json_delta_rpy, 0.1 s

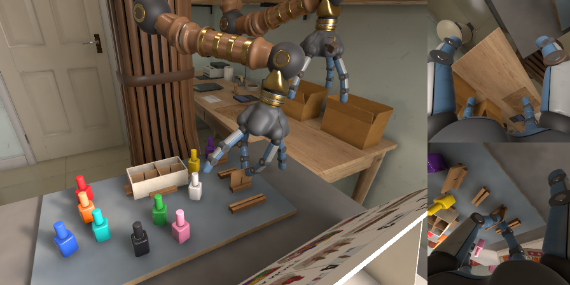R 666 -129 75, -4 -26 -97, 99 -17 0, 0, tips 0 -8 178, 129 0 170, 0 8 178, -129 0 169. L 599 223 218, 0 -1 -100, 0 -100 1, 195, tips 0 110 179, 110 0 179, 0 -110 179, -110 0 179. Camera 1020 -528 445, -68 54 -49, 61 79 2

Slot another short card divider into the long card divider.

{"right": {"position": {"x": -0.5, "y": -0.3, "z": 1.6}, "index": {"index_x": -2.9, "index_y": 0.0, "index_z": 1.5}, "ring": {"ring_x": 2.4, "ring_y": 0.0, "ring_z": 1.3}}}
